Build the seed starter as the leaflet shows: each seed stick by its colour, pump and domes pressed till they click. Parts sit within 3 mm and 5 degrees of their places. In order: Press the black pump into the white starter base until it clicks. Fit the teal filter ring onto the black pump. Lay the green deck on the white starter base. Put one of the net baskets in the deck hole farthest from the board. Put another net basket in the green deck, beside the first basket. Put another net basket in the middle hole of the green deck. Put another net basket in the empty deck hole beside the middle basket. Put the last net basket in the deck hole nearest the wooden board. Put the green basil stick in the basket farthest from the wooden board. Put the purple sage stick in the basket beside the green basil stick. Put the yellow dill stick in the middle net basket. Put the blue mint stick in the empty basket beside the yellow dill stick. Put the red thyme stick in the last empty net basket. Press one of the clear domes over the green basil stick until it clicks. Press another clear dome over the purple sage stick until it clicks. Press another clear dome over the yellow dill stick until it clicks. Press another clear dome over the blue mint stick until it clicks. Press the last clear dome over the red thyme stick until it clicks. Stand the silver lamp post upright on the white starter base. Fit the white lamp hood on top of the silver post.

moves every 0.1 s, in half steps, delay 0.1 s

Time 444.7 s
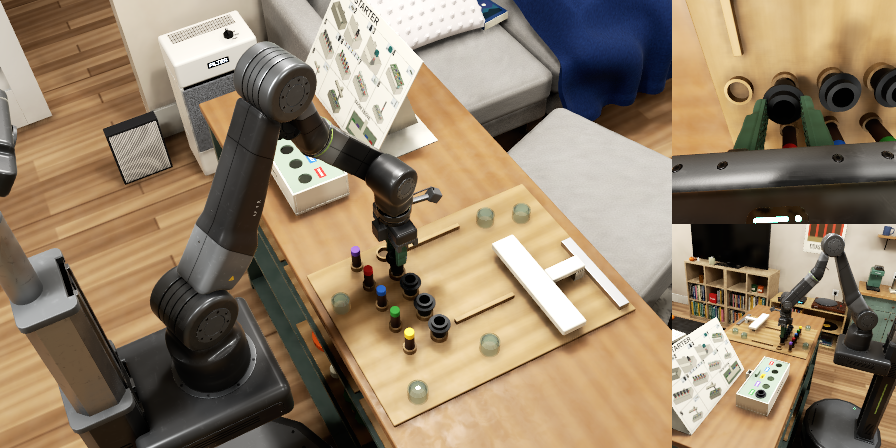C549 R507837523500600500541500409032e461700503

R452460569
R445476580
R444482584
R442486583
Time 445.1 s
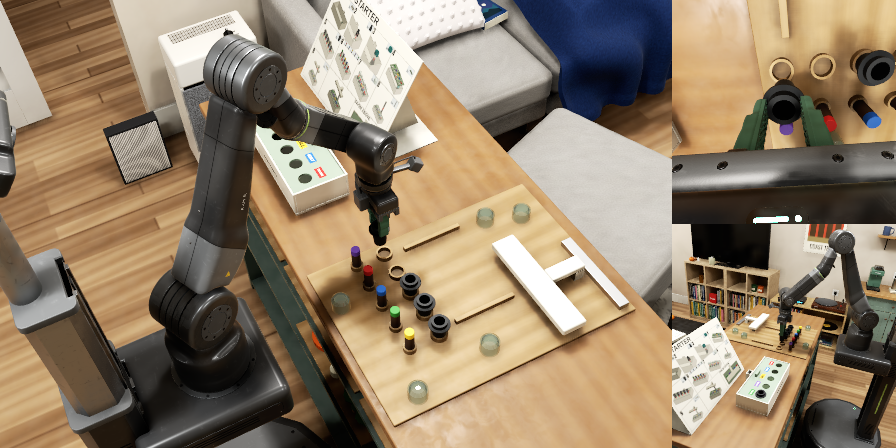C549 R498828537500600500541500409032e450697505

R442488583
R442486583
R442486583
R442488583
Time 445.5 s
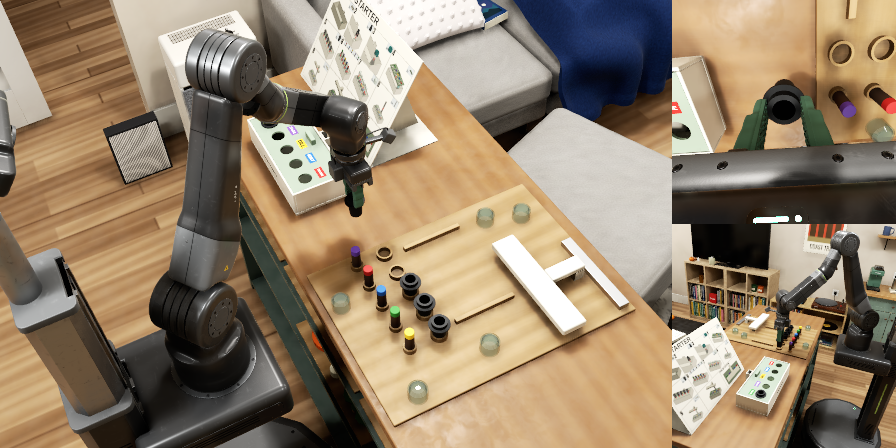C549 R485825556500600500541500409032e442697512

R442488583
R442486583
R444486581
R444486581
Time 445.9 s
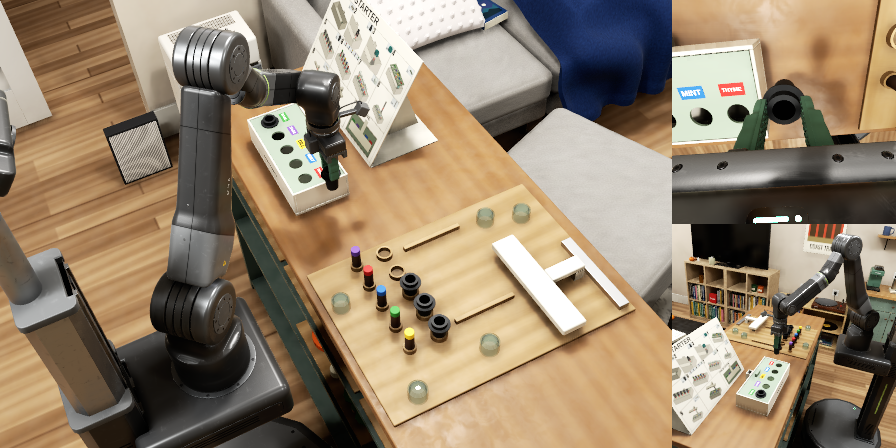C549 R473822575500600500541500409032e435700519

R444486581
R442486580
R442486583
R442486583
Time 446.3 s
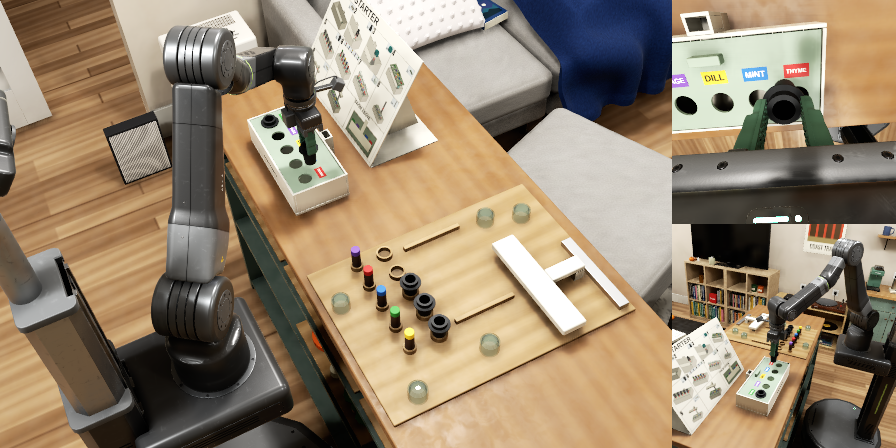C549 R460820594500600500541500409032e429704527

R444488581
R444490581
R446502578
R452516569
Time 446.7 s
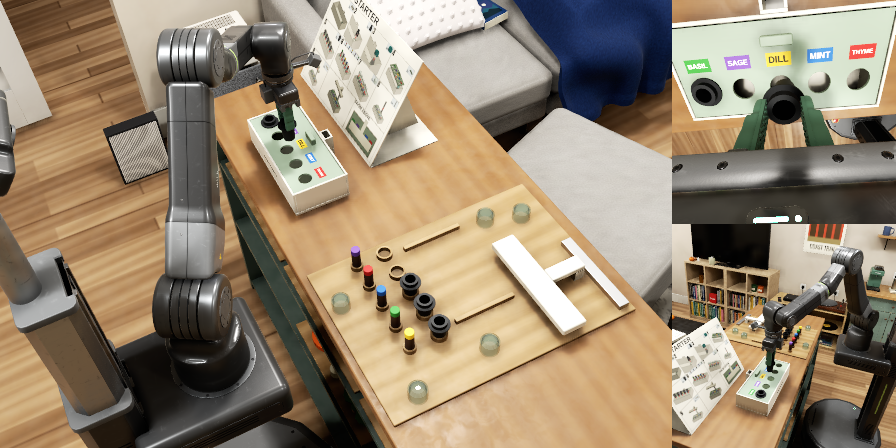C549 R448817613500600500541500409032e423711536

R468530542
R487532515
R499520501
hold
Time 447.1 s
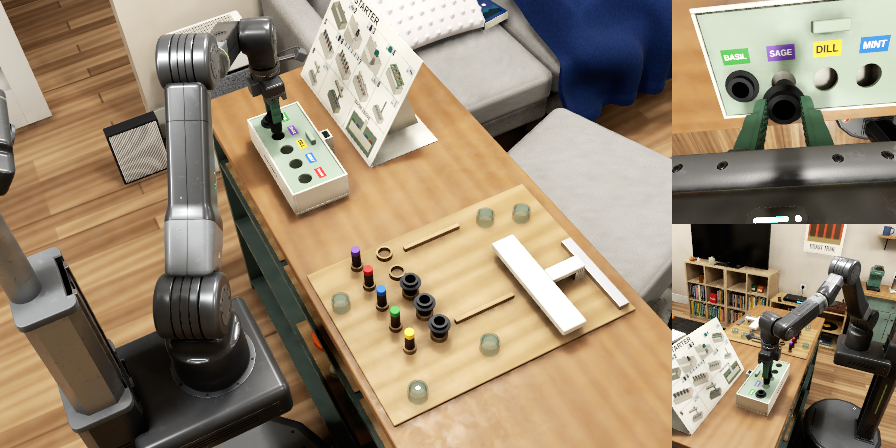C549 R440823623500600500541500409032e420719544

hold
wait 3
R501498496
hold
hold
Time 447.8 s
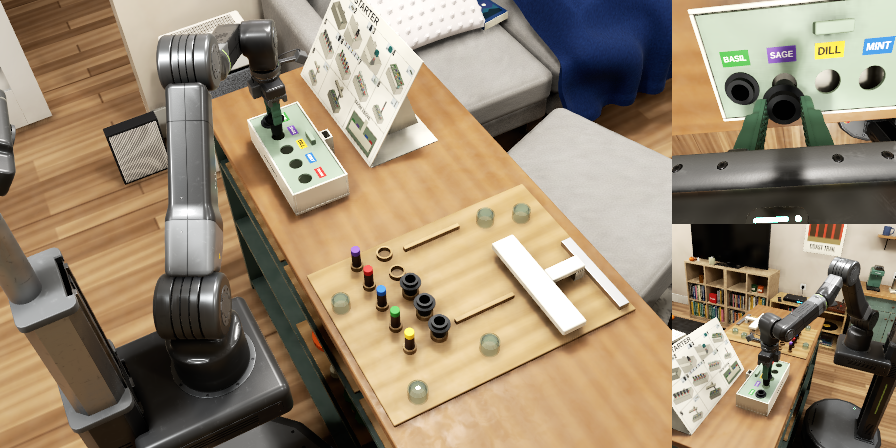C549 R441824623500600500541500409032e420720544

hold
R500504497
R500516497
R500536497
R499552499
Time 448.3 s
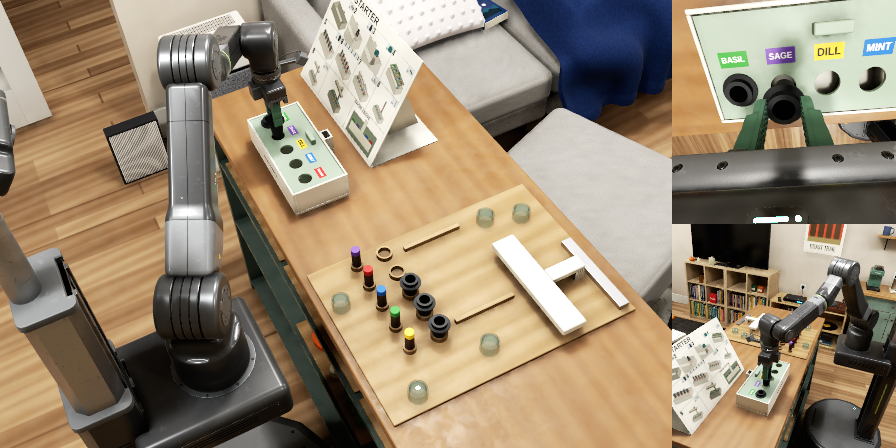C549 R441826623500600500541500409032e420720545

R499550499
R500538497
R500518497
hold
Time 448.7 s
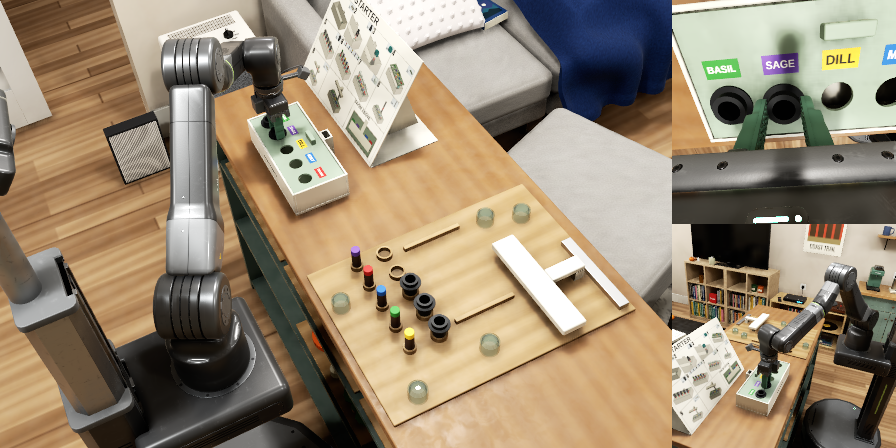C549 R441836623500600500541500409032e420725549

hold
R500498497500500500514
R500498497500500500508
hold
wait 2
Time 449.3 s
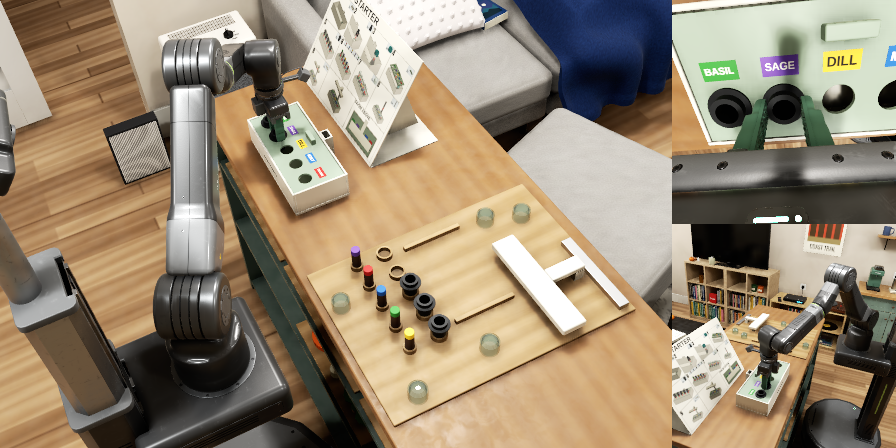C549 R441837623500600500541500409033e420725549

hold
R500494497
R500476497
R502456494
R518448468
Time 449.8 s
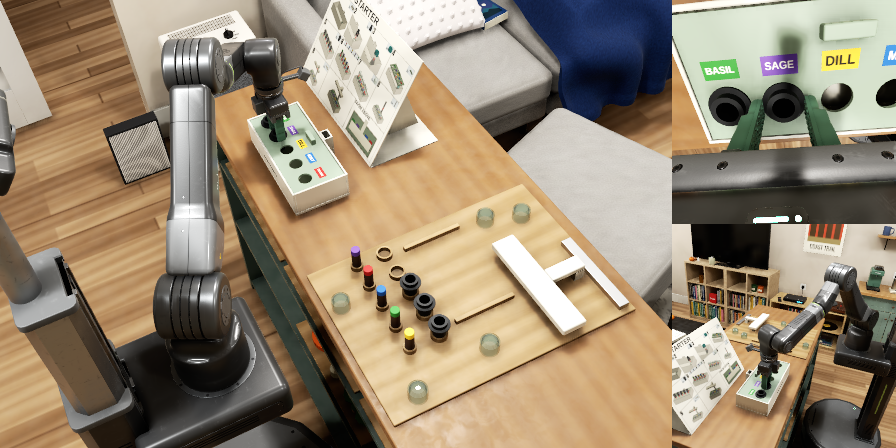C549 R441835623500600500541500409040e420724548

R537452437500500500504
R552472418
R557492409
R557502406
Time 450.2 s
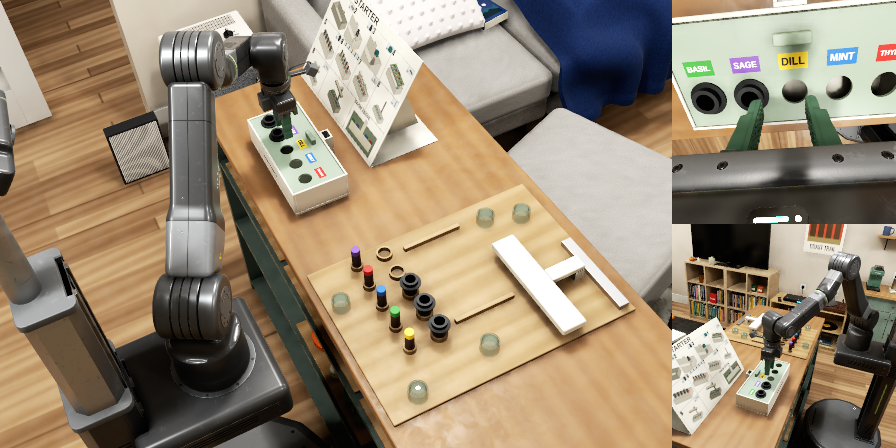C549 R448826611500600500541500409044e424714539

R557504406
R560504406
R560504406
R557504406
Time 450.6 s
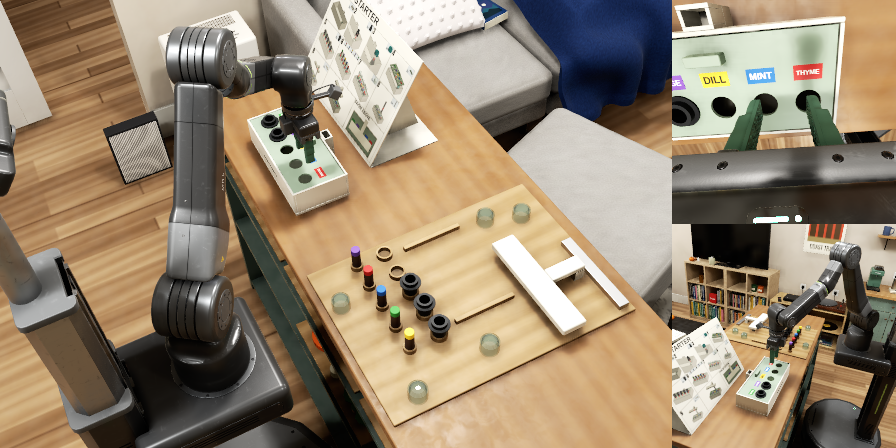C549 R461827591500600500541500409044e431706529

R557504406
R558504405
R558504405
R557504406
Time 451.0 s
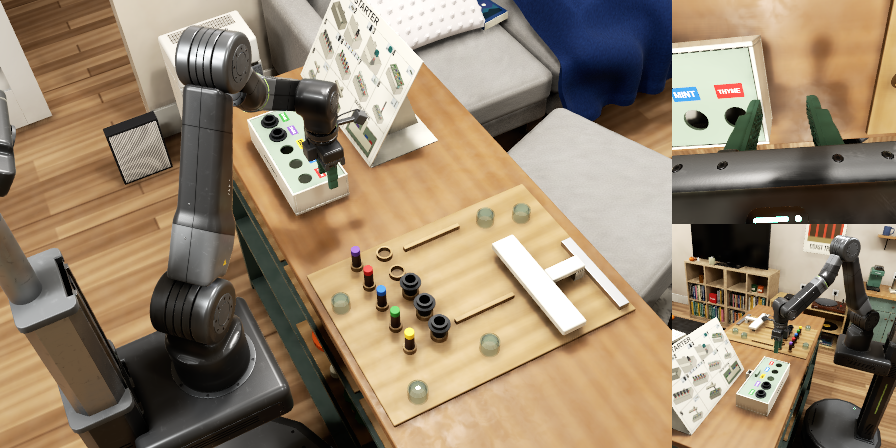C549 R474828570500600500541501409044e438701520

R558504407
R558504407
R560504406
R558504405
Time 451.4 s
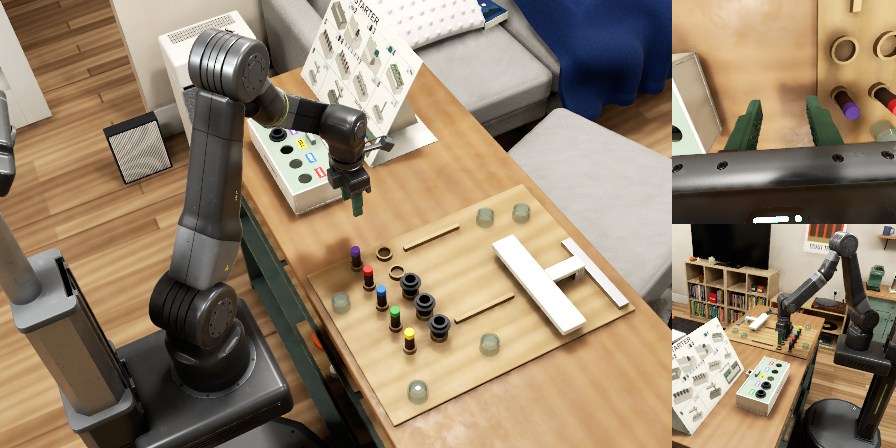C549 R487829550500600500541501409044e445698511

R557504406
R557504406
R558506405
R558508407
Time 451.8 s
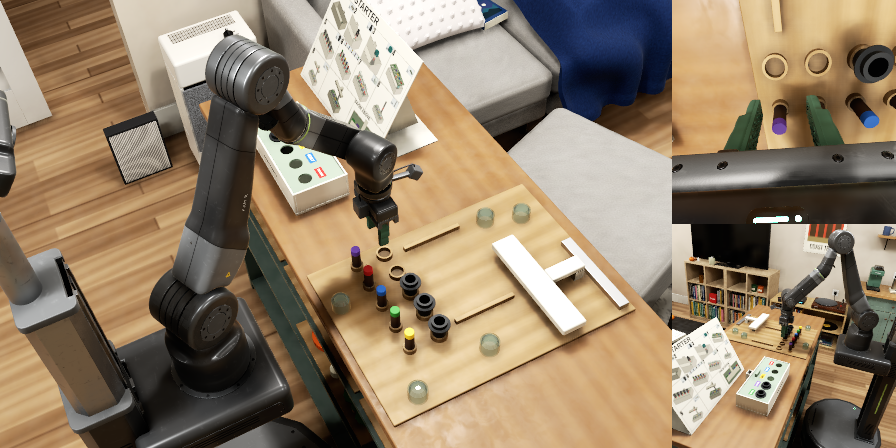C549 R500831529499600500541501409044e453697502

R555510415
R539516438
R522522463
R509516484
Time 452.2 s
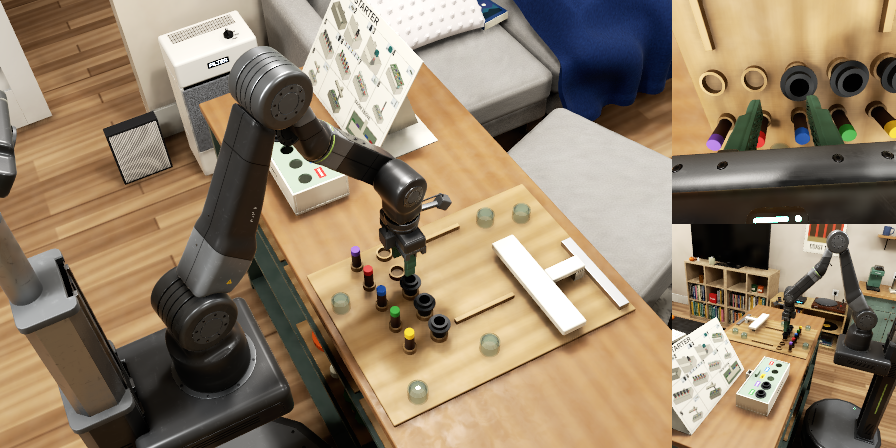C549 R511833511499600501541501409044e462698496

hold
R499498499
hold
hold
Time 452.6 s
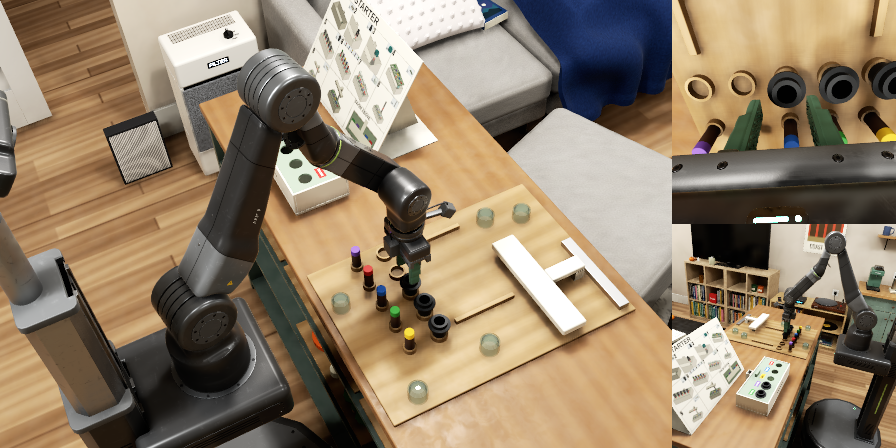C549 R513836509500600500541500409044e464699496

hold
R497498500
hold
R497500500
hold
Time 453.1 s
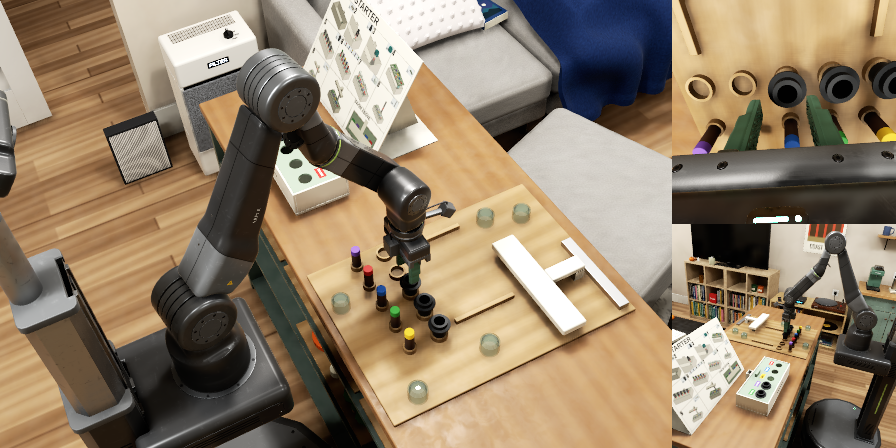C549 R513836510500600500541500409044e464699496

hold
hold
R503508497
R508518494
R505524494
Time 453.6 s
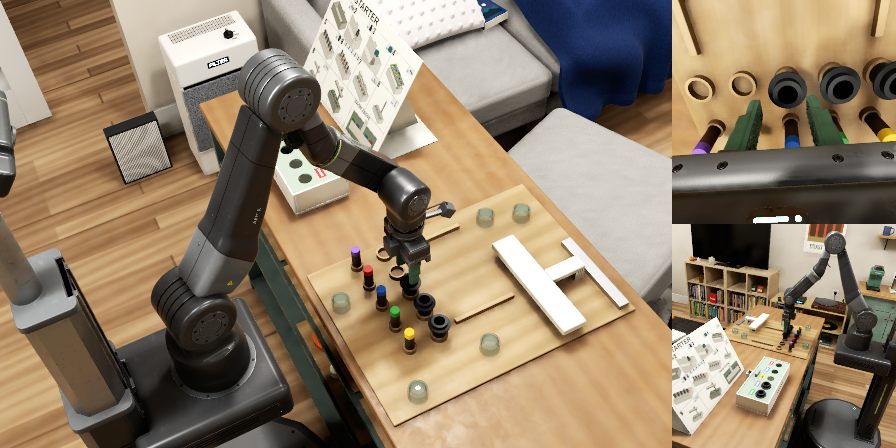C549 R513836510500600500541500409044e465700496

R501524499
R497520500
R497514500
R499506499
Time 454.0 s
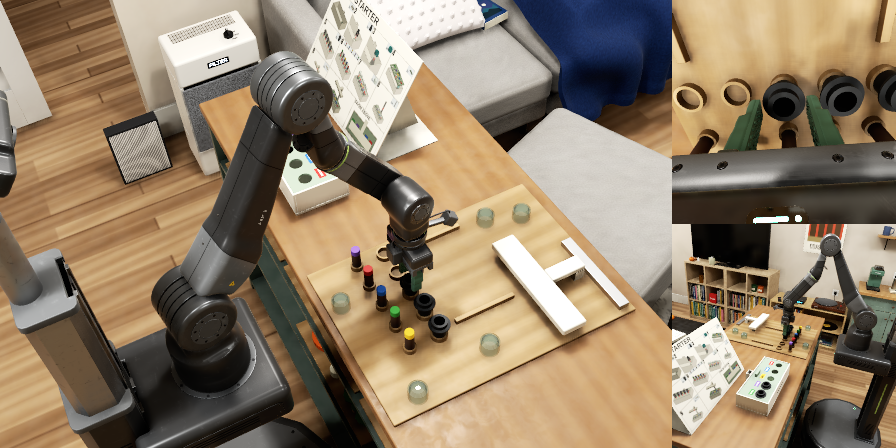C549 R514841509500600500541500409044e469703498

hold
R499500499
R499500499500500500460
R499500499500500500460
R499498499500500500460
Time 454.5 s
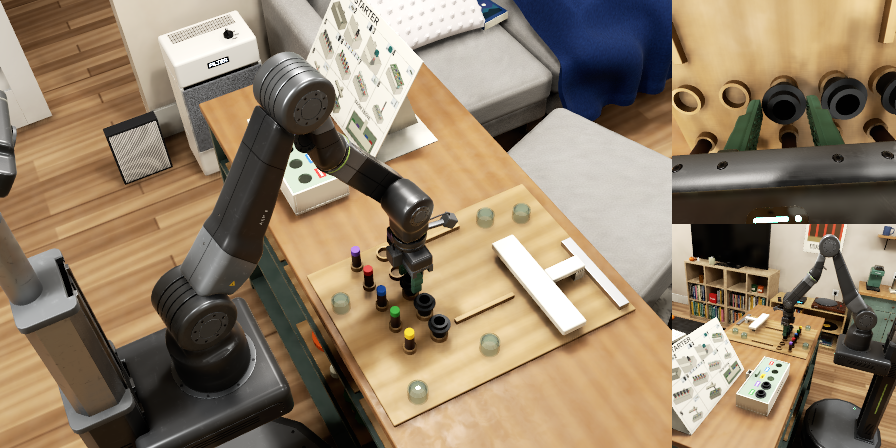C549 R514843509500600500541500409044e470703499

hold
R499498499500500500468
hold
R499484499
R499458499
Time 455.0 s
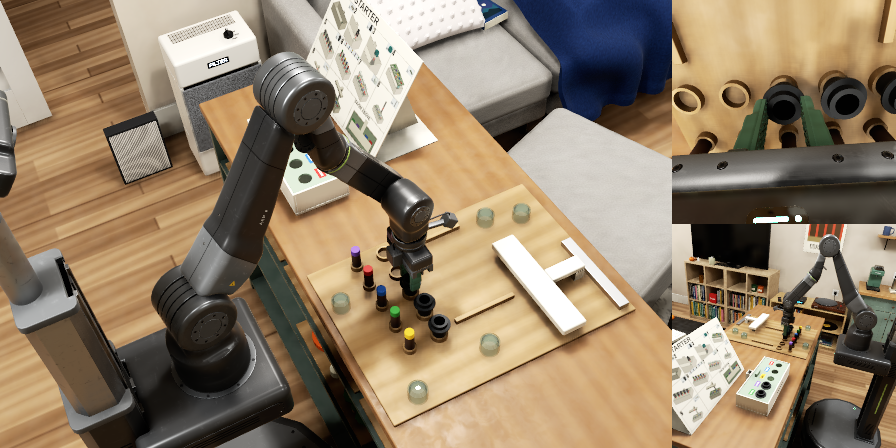C549 R514843509500600500541500409032e470703499

R488442516
R470440543
R454452566
R444472581
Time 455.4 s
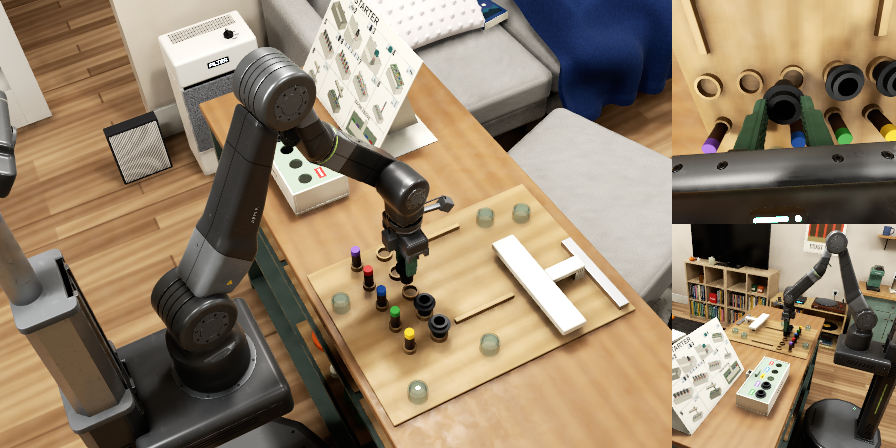C549 R511832513500600500541500409032e461697496

R439484590
R437490591
R439490590
R437490589
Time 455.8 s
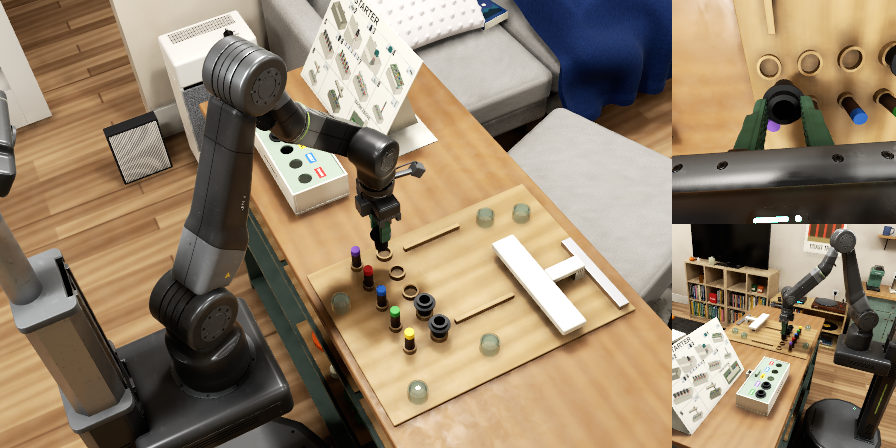C549 R500828530500600499541499409032e450696503

R437492589
R439492590
R439492590
R439490587
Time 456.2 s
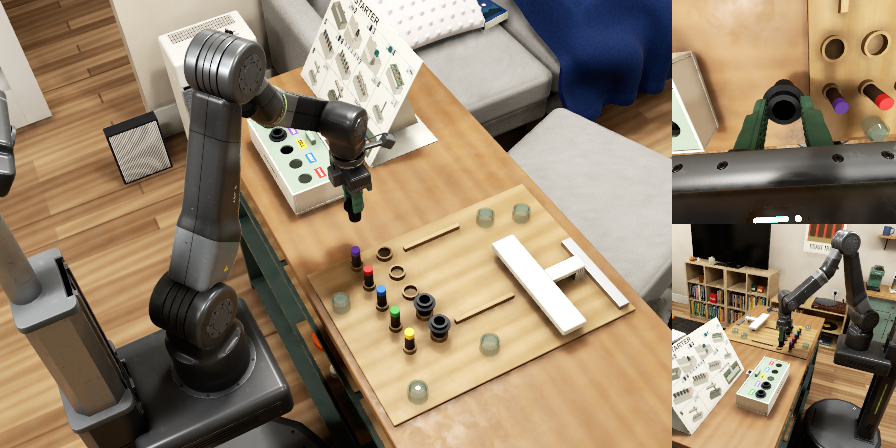C549 R485826553500600499541499409032e442697510

R439490587
R439490590
R439490590
R439490587
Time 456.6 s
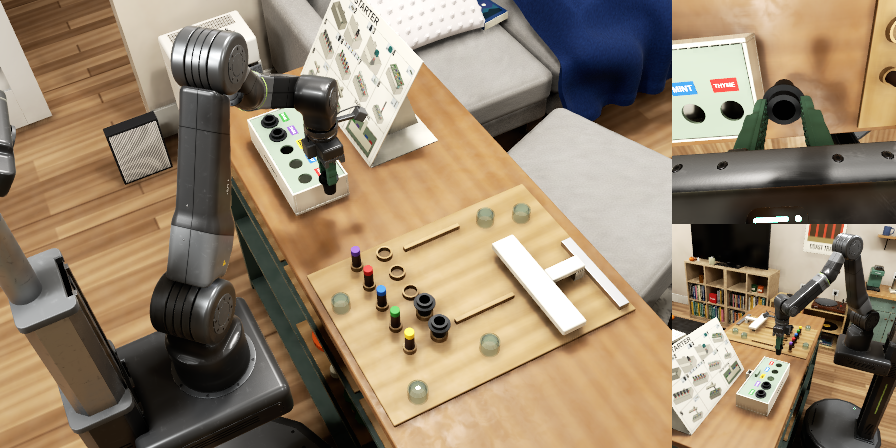C549 R471824573500600499541499409032e435700519

R439490587
R440490589
R441492587
R440496586
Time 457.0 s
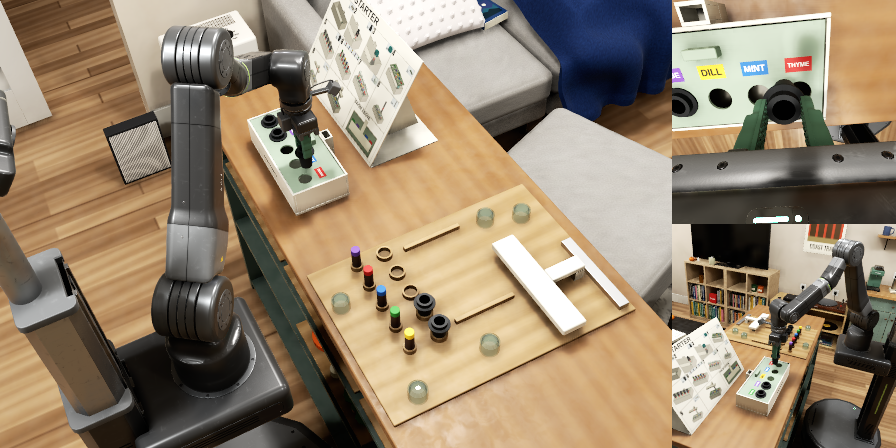C549 R458822593500600499541499409032e428705528

R450502571
R467512546
R484514524
R493506507
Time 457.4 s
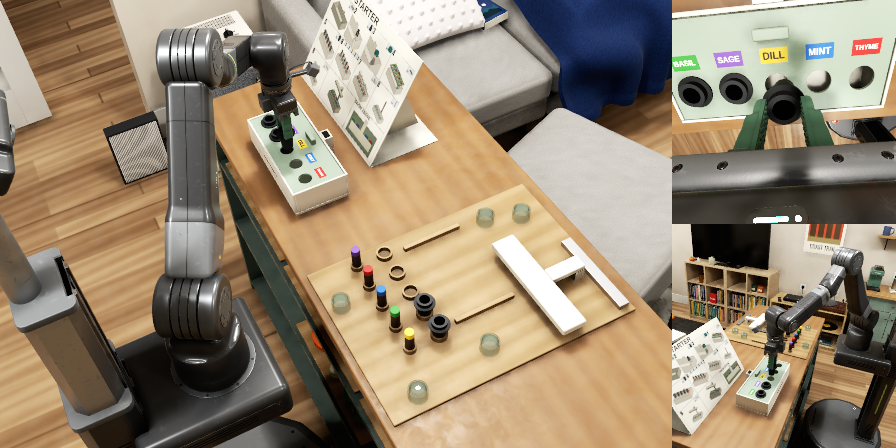C549 R447823609500600499541499409032e423712536

hold
hold
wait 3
R501498496
hold
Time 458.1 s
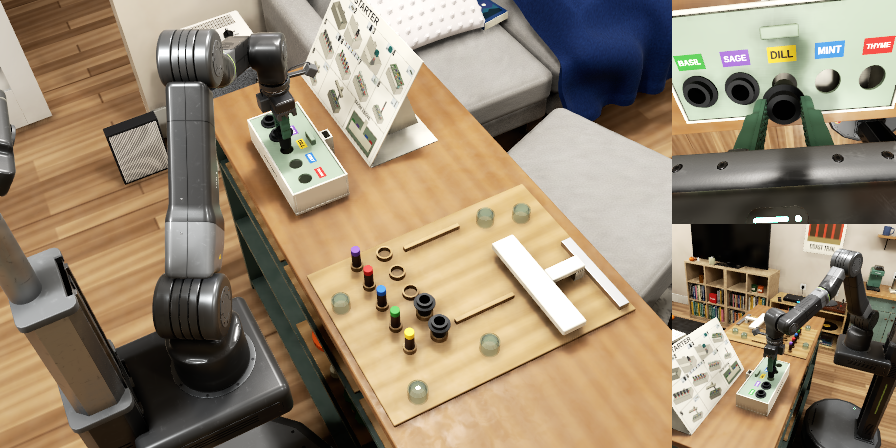C549 R446824610500600500541500409032e423712537

hold
hold
R500506497
R499516499
R499536499
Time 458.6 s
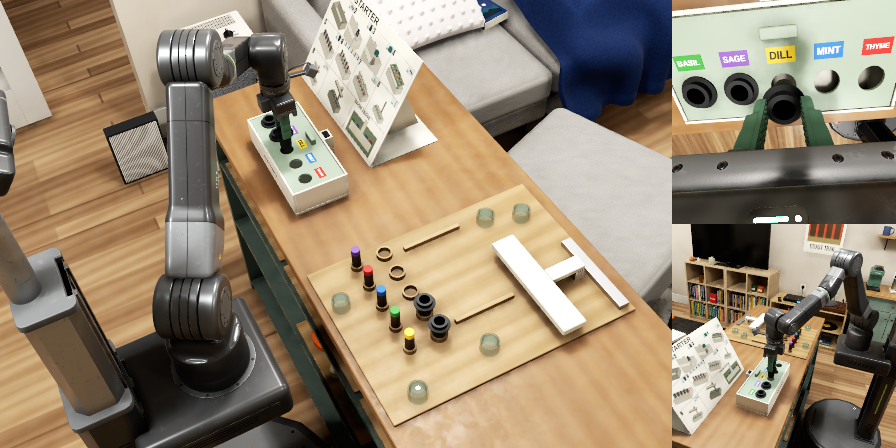C549 R446824610500600500541500409032e423713538

R500552497
R500550497
R500538497
R500518497
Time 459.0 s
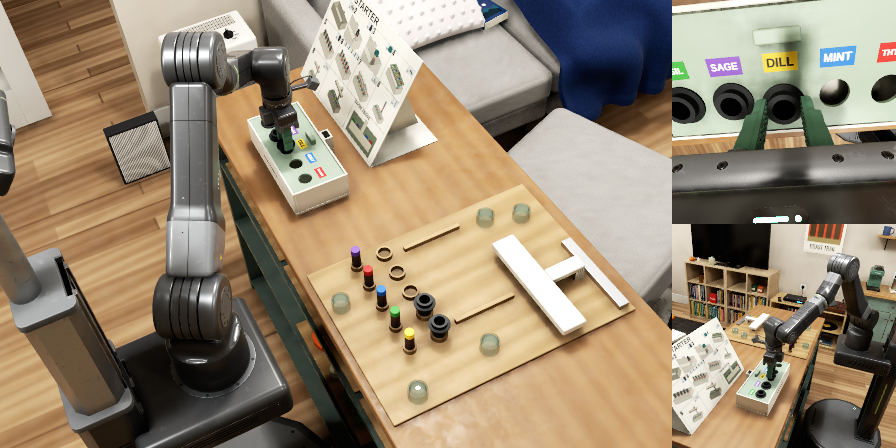C549 R446834610500600500541500409032e423717542

R500504497
hold
hold
R499498499500500500514
R499498499500500500508
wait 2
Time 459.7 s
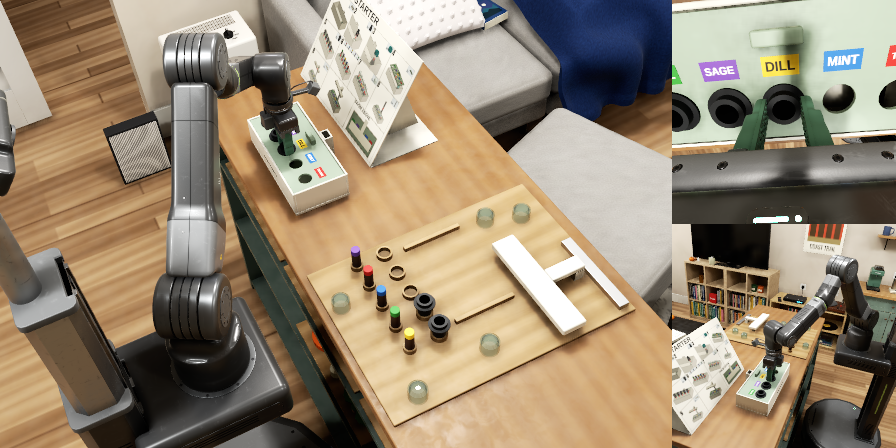C549 R446837610500600500541500409032e424718543

hold
hold
R500486497
R500464497
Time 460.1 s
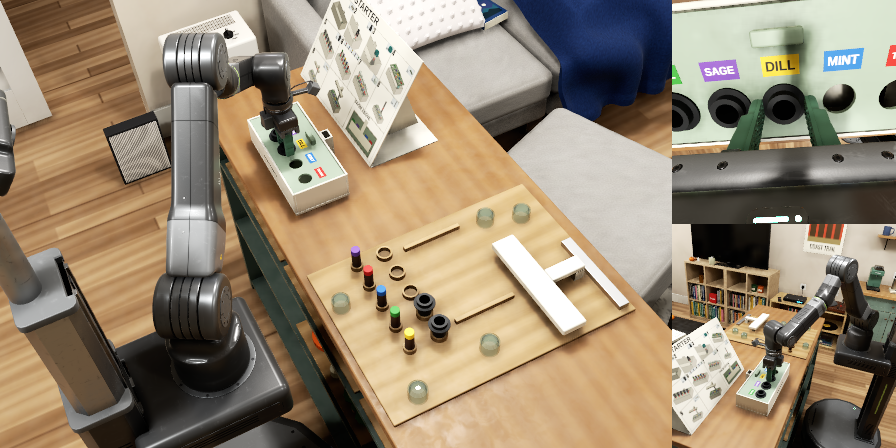C549 R446837610500600500541500409040e423718543

R512448481
R530448452
R547462426500500500504
R554484412
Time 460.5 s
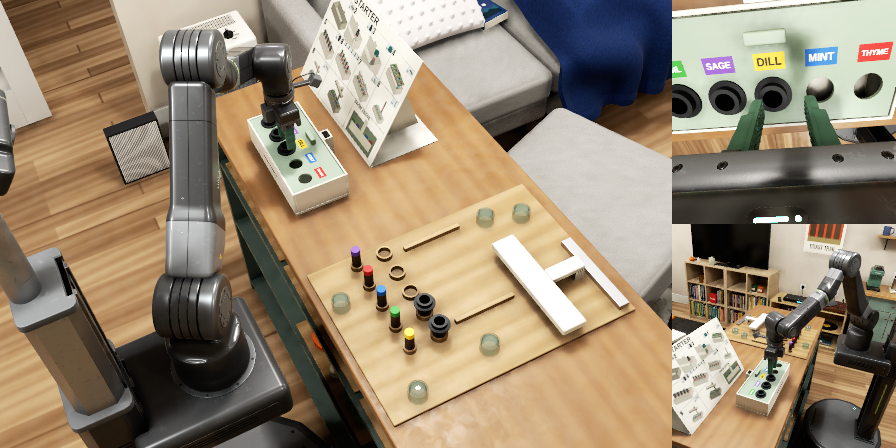C549 R449828605500600500541500409040e425712536

R557500406
R558504405
R560504406
R560504406
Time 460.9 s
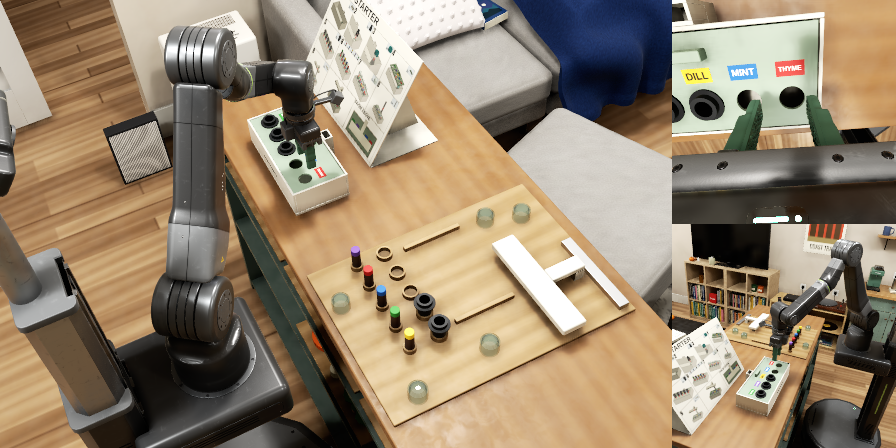C549 R462827586500600500541500409044e431704526

R558504405
R558504405
R560504406
R558504405
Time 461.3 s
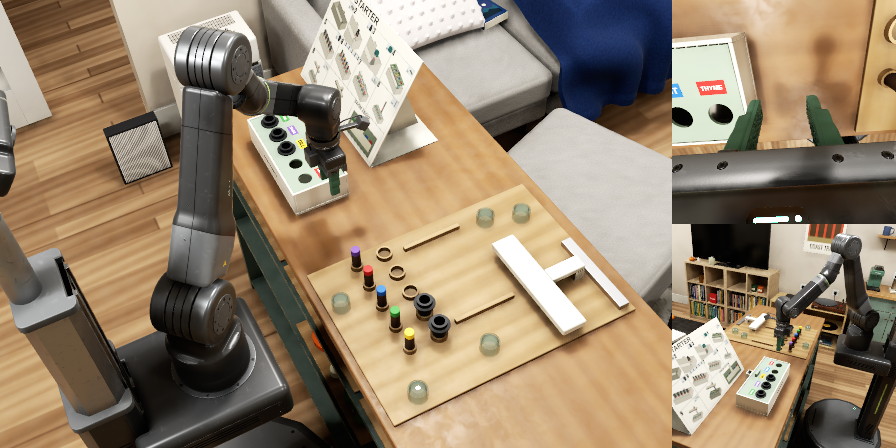C549 R475828565499600500541500409044e438699517

R558504405
R558504405
R560504406
R560504406
